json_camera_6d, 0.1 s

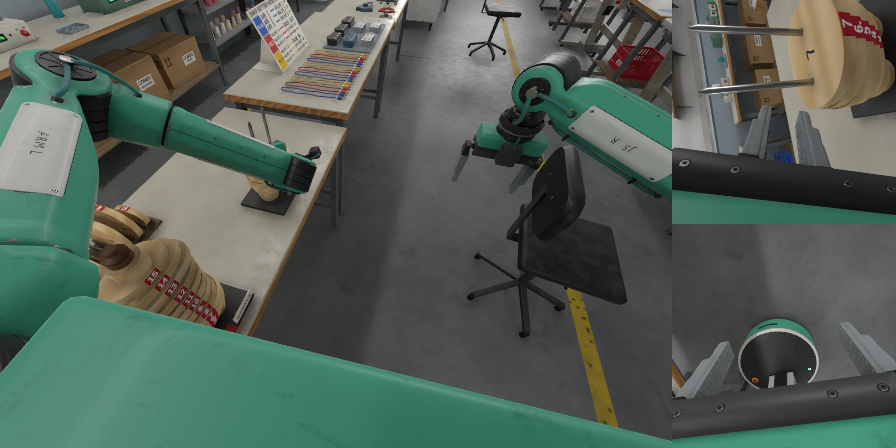R 326 -95 574, -1 60 80, 95 24 -18, 110. L -202 -184 740, -56 -35 75, 13 86 49, 26. Base. Camera 1455, 0 -60 -80
{"right": {"position": [0.326, -0.095, 0.574], "rotation": [0.301, -0.760, 0.577, 0.954, 0.243, -0.177], "gripper": 0.110}, "left": {"position": [-0.202, -0.184, 0.740], "rotation": [0.819, -0.373, 0.437, 0.129, 0.860, 0.493], "gripper": 0.026}, "base": [0.000, 0.000, 0.000]}

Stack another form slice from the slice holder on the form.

{"right": {"position": [0.326, -0.095, 0.574], "rotation": [0.301, -0.760, 0.576, 0.954, 0.242, -0.178], "gripper": 0.110}, "left": {"position": [-0.241, -0.179, 0.718], "rotation": [0.876, -0.284, 0.390, 0.139, 0.922, 0.361], "gripper": 0.026}, "base": [0.000, 0.000, 0.000]}
